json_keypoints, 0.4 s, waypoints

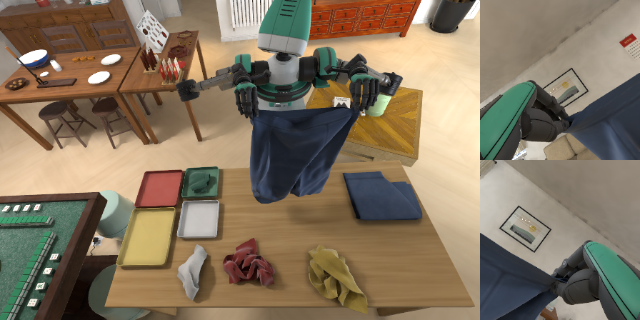R 505 -152 568, 82 11 -57, 56 9 82, 0, tips 15 38 125, 22 50 125, 2 48 126, -12 47 122, -27 49 109. L 503 196 566, 82 -12 -56, -56 8 -83, 0, tips 16 -41 125, 20 -53 126, 4 -49 126, -13 -47 121, -28 -49 109. Base. Camera 1123 -146 1108, -61 -8 -79, -1 100 -9
{"right": {"points": [407.3, -165.3, 635.8, 499.6, -152.4, 559.6, 510.8, -150.6, 576.0], "thumb": [14.8, 38.4, 124.8], "index": [22.3, 49.6, 125.5], "middle": [1.9, 47.8, 126.1], "ring": [-12.3, 46.5, 121.5], "little": [-27.1, 48.7, 109.3]}, "left": {"points": [404.9, 210.6, 633.3, 497.5, 196.9, 557.6, 508.7, 195.4, 574.1], "thumb": [15.6, -41.0, 124.8], "index": [20.5, -53.2, 125.9], "middle": [3.9, -49.4, 126.3], "ring": [-12.8, -46.9, 121.1], "little": [-28.0, -49.1, 109.5]}, "base": [0.0, 0.0, 0.000]}

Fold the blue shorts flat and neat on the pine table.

{"right": {"points": [418.0, -172.2, 631.8, 509.6, -159.1, 554.8, 521.0, -157.5, 571.2], "thumb": [19.7, 74.8, 106.2], "index": [18.1, 28.6, 115.6], "middle": [5.4, 36.8, 119.9], "ring": [-12.3, 47.3, 121.5], "little": [-27.0, 48.7, 109.3]}, "left": {"points": [415.5, 207.1, 631.3, 507.7, 194.4, 554.9, 519.0, 192.8, 571.3], "thumb": [20.2, -77.7, 104.9], "index": [19.4, -32.4, 116.0], "middle": [5.1, -37.5, 119.5], "little": [-27.9, -49.8, 109.5]}, "base": [-3.8, 1.5, 0.000]}
